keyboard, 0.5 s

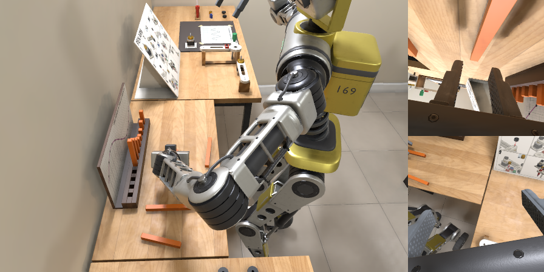R 85 392 1082, -51 82 -27, -47 -1 88, 110. L -99 720 662, 0 64 77, -100 0 0, 34. Base. Camera 769, 0 69 72, 100 0 0

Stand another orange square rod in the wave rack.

L> f24 w4
